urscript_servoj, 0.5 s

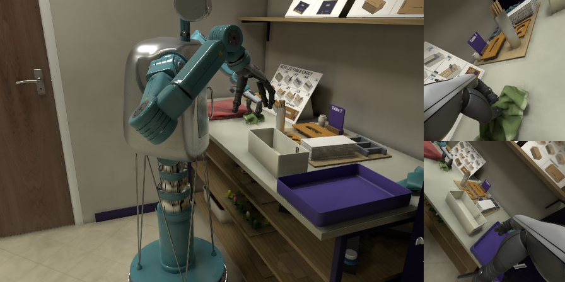R joints 22 73 24 135 102 -93 7, 338 -314 1123, 0 0 -100, 77 64 -1, 96, tips 15 -12 123, 21 106 124, 4 106 125. L joints 60 108 -95 108 117 -13 -37, 313 532 858, -1 0 -100, -98 18 1, 1, tips 12 -38 124, 21 -52 126, 5 -56 126. Torso joints 304. Base. Camera 379 -1302 1375, -15 93 -34, 99 16 0
servoj([0.3866, 1.2674, 0.4272, 2.3492, 1.7717, -1.6316, 0.1239]) # right
rq_move(0) # right
set_thumb([0.015, -0.012, 0.123]) # right
set_index([0.021, 0.106, 0.124]) # right
set_middle([0.004, 0.106, 0.125]) # right
servoj([1.0466, 1.8926, -1.6644, 1.8896, 2.0455, -0.2263, -0.6378]) # left
rq_move(253) # left
set_thumb([0.012, -0.038, 0.124]) # left
set_index([0.021, -0.052, 0.126]) # left
set_middle([0.005, -0.056, 0.126]) # left
set_torso([0.304])
set_base([0.000, 0.000, 0.0000])

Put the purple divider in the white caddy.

rq_move(93) # left
set_thumb([0.015, -0.009, 0.124]) # left
set_index([0.021, -0.086, 0.125]) # left
set_middle([0.004, -0.084, 0.125]) # left
